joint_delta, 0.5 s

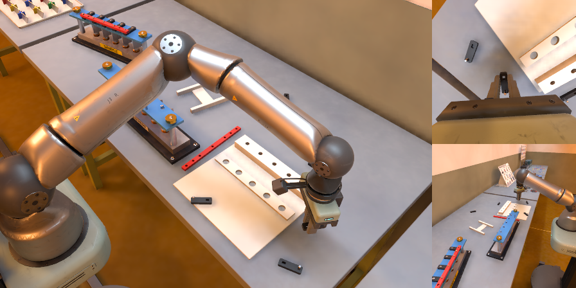R joints -3 67 -72 91 66 74 132, 486 -360 46, 0 0 -100, 55 84 0, 16. Torso joints 530. Camera 24 -569 782, 46 52 -72, 75 -66 -1

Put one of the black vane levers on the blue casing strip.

R353395483633433456160484
